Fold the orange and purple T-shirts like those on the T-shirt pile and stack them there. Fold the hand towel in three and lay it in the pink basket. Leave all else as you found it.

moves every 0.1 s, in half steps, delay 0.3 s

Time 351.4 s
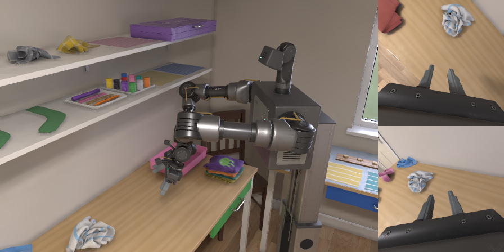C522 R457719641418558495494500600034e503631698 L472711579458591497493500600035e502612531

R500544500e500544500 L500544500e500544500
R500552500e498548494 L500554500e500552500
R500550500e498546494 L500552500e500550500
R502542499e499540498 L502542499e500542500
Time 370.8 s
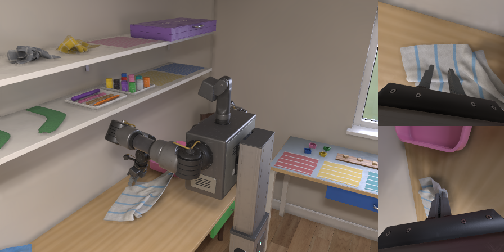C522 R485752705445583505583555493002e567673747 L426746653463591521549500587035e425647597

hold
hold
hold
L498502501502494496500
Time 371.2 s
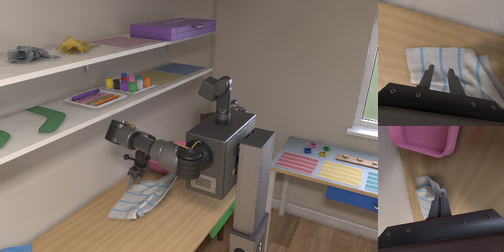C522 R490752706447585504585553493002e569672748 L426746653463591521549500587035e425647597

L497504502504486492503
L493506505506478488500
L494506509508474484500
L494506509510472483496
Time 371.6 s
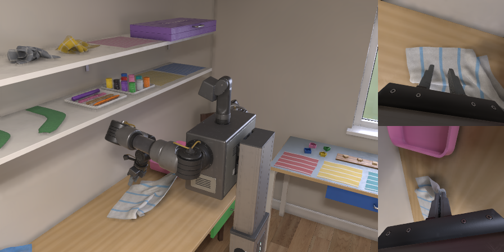C522 R490752706447585504585553493002e569672748 L425747653464591520545498589035e424648597

L494506509510470483495
L494506509508470484500
L493508510507470483500
L493508510509472481500
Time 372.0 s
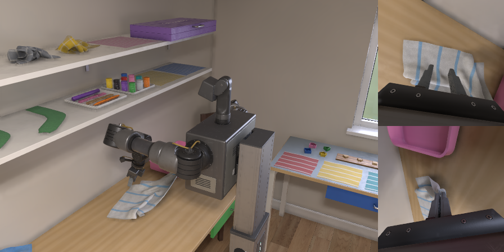C522 R490752706447585504585553493002e569672748 L424748655472594520523487596033e422651594

L493508510510472483500
L493506510510470483500
L493506510508470484503
L494506509508470484500
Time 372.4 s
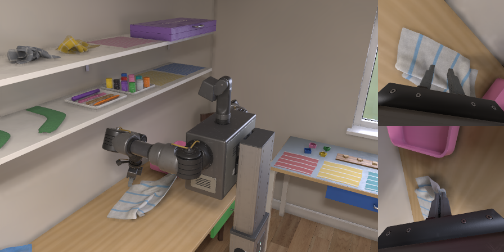C522 R490752706447585504585553493002e569672748 L423750657479596520504480598033e421655592

L493506510510470483495
L493506510510470483500
L491508509510472483500
L493506510510472483505
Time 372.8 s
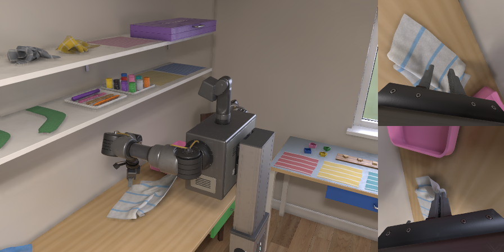C522 R490752706447585504585553493002e569672748 L421751660485596522480475595036e420659589

L494508509510470483500e495516489
L495508513508470484500
L496510512507472483500
L496510512509470481500
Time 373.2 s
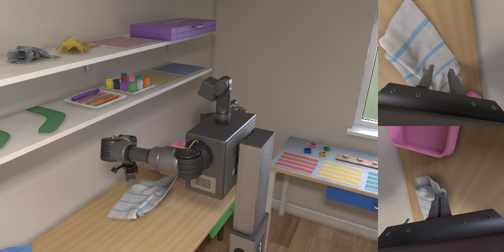C522 R490752706447585504585553493002e569672748 L420753662492596527458473586032e418663587

L495512511510470483500
L496512512510470483500
L496512512508472484503
L496512512508470484500
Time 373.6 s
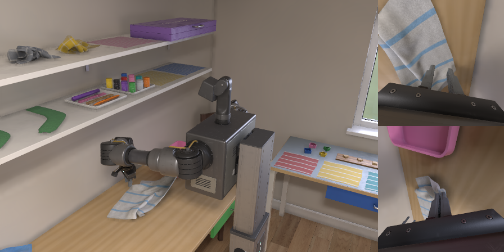C522 R490752706447585504585553493002e569672748 L419755664498595531438474574031e418668585

L496510512510470483496
L496510512510470483500
L496510512510472483500
L496512512510470483500
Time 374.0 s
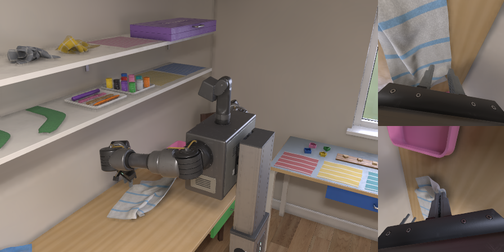C522 R490752706447585504585553493002e569672748 L418757667502593537421479557030e418674583

L495512513508470484500
L496512512508472484500
L495510513510472483500
L495512511510470483500
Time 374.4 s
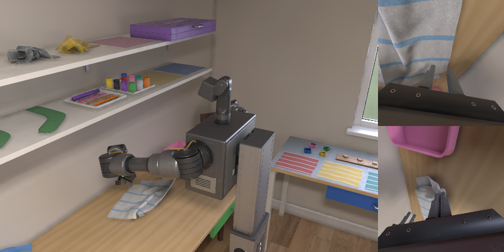C522 R490752706447585504585553493002e569672748 L417760669504590543409486538030e419679580

L494512512510470483503
L495510511507476485500
L496506508505482489500
L499502506504490495496
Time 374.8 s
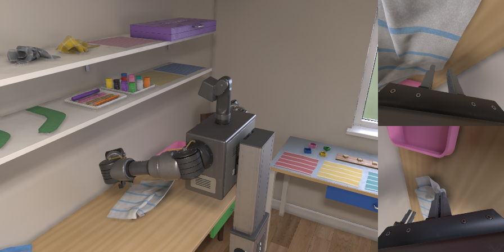C522 R490752706447585504585553493002e569672748 L416762672505586550402496517030e420685578

hold
hold
hold
hold
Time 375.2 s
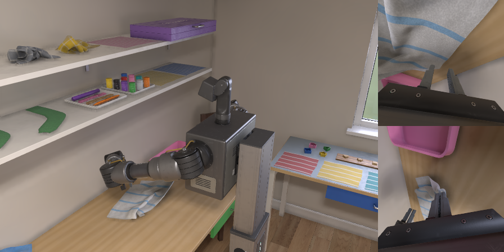C522 R490752706447585504585553493002e569672748 L416763673505585553400500509028e420688577

hold
R499500498 B500500499
L501500502 B501500497
R499500496 L505500507500502500500 B502500493
R500500493500498500500 L508500511 B503500490
R499500491 L509500516500504500500 B504500487
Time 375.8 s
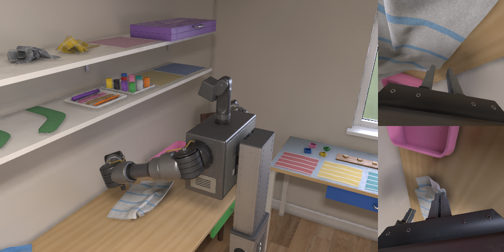C522 R490752706447585504585553493002e569672748 L416763674505585553400500509029e420688578

R496500488500496500500 L510500515e506492518 B505500484
R494500485500496500500 L509500513500502500500 B506500481
R489500481499494498500 L508498511500502500500 B507500480
R486500480499494498500 L507498510 B507500478
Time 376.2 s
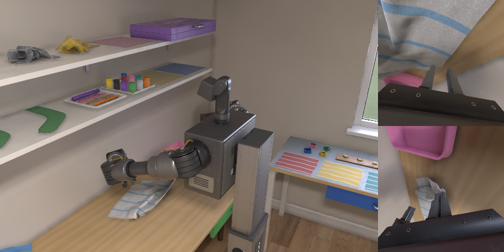C522 R492752707447585506584553491002e572673748 L420763682508585552401500515029e420687586

R482500478500494500500 L503500508500502500500 B507500477
R483500476500492500500 L503500505 B508500477
R480500475500492500500 B508500477
R477500477500492500500 B507500478
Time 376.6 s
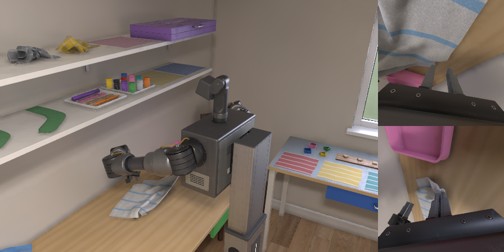C522 R494752708448585506584553489002e575674747 L425763693512585551403500523029e418687598

R477500477500492500500 L499500498 B506500479
R478498476500492500500e462498502 L497500495 B506500481
R478498479500492500500 L495498493 B506500483
R478500483500492500500 L493500493500498500500 B505500486
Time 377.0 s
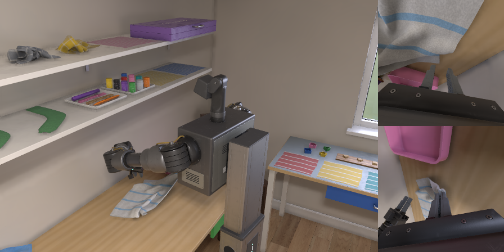C522 R495752708447585507584553489002e576675747 L430763704516585550405500530029e417687608

R480500485499494498500 L491500491 B503500489
R482500486500494500500 L489500488500496500500 B502500492
R486498488 L489498488
R487498492500496500500 L488498486500496500500
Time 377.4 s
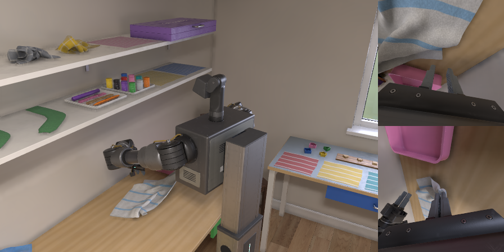C522 R494752708447585506584553490002e575675747 L431763708517585550405500532029e415687614

R488498494 L489500488
R490500497 L491500491
R494500499 L497500495
hold
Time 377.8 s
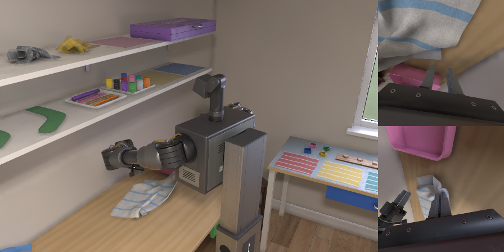C522 R491752706447585505584553492002e572676747 L429763706516585550405500531029e413687612

R502500499
hold
hold
hold
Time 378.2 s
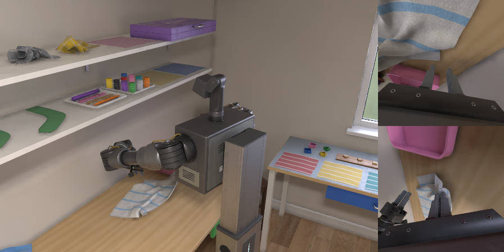C522 R491752706447585505584553492002e571676747 L429763706516585550405500531029e412687611

L505506507500496500500
L510514515498492501500
L517524524498488501500
L522530531498486501500
L523534533496484501500
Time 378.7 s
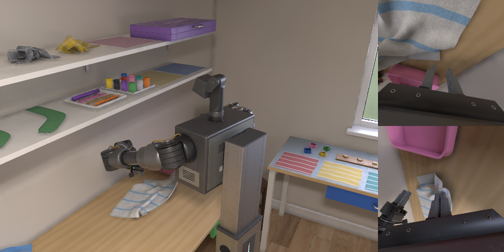C522 R491752706447585505584553492002e571676747 L430764707515585550404500528029e414688613

L521536529496486501500
L517542524498490501500
L515544521
L510538515
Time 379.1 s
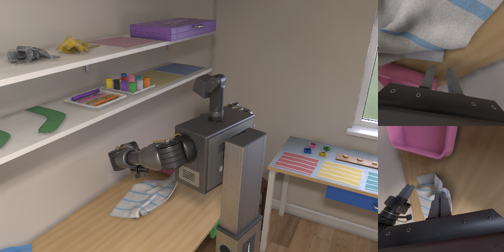C522 R491752706447585505584553492002e571676747 L434771713510586549402501518029e422692620

L505528511501498502500
L501514504
L501504502
hold
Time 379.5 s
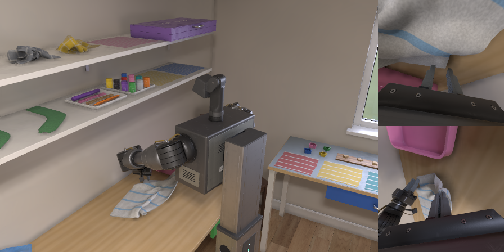C522 R491752706447585505584553492002e571676747 L436779717508586550401500516029e430695625

hold
L500500500
L500502500
L501504502
L501504502
L500504503
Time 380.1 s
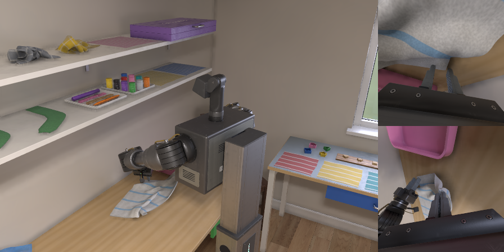C522 R491752706447585505584553492002e571676747 L436780717508586550401500516029e431696625

L500504503
L500506503
hold
L501504502497500500494
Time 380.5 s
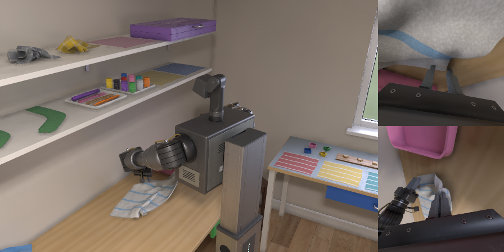C522 R491752706447585505584553492002e571676747 L437780718508586550401500516029e432696626

L503504500
L504504499500500500490
L506506498500500500490
L503506498500500500492
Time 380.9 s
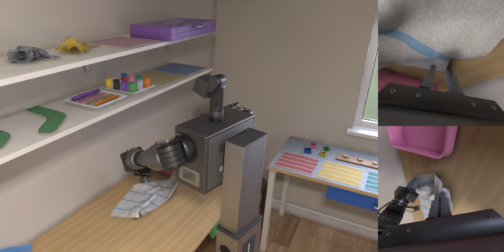C522 R491752706447585505584553492002e571676747 L437781718508587549401500516029e433696627

L505506497
L503508498498500501497
L505506497
L505508497500500500495
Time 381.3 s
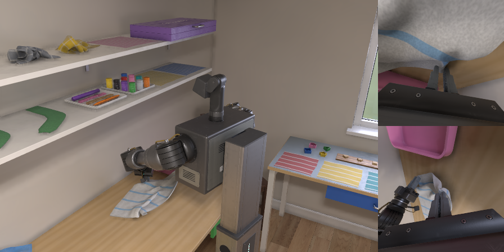C522 R491752706447585505584553492002e571676747 L438781718508586550401500516011e433696626

L507508495
L505508497
hold
hold
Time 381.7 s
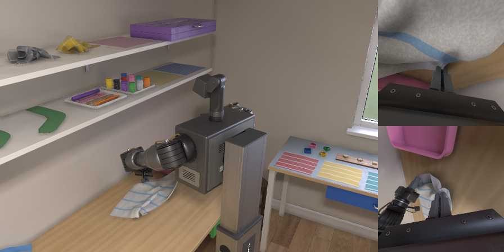C522 R491752706447585505584553492002e571676747 L439781718508586550401500516004e432697625

hold
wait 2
L501490494
L500470490
L497448482500496500500
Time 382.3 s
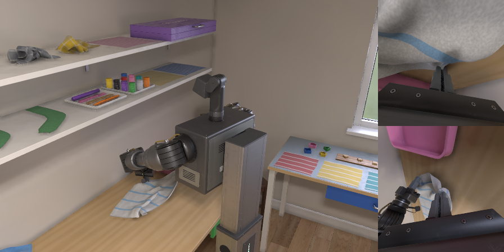C522 R491752706447585505584553492002e571676747 L439781717508586550401500516004e432697625

L496436471503492500500
L494432460504486499500
L493432456507482500500
L491436453509482499500e448490444
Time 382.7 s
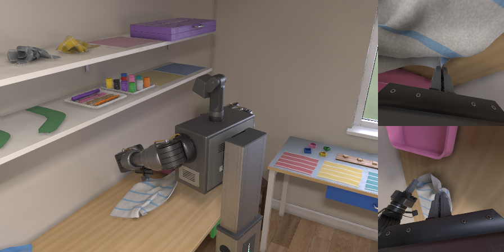C522 R491752706447585505584553492002e571676747 L439772714506586550401499513004e424695620

L490440451509482499500
L491448460506484498500
L496460471504488499500
L498476484503492500500
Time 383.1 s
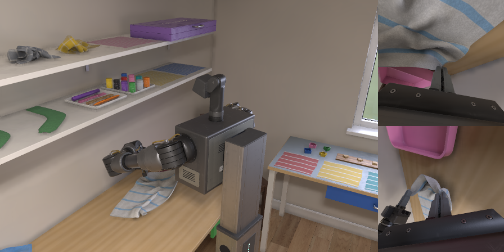C522 R491752706447585505584553492002e571676747 L437758704500583556400499501004e413693608

hold
hold
hold
L500500500
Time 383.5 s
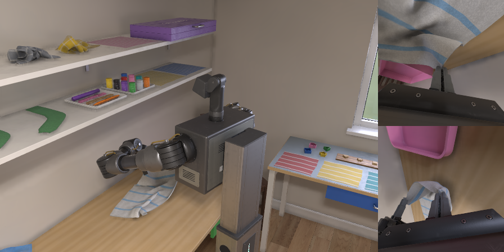C522 R491752706447585505584553492002e571676747 L437753700497582558400500495003e410692604

hold
hold
hold
hold
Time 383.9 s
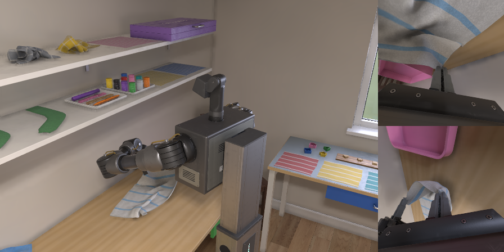C522 R491752706447585505584553492002e571676747 L436753700497582557400500495003e410692604

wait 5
B499500501
B491500505
B478500512
B464499521
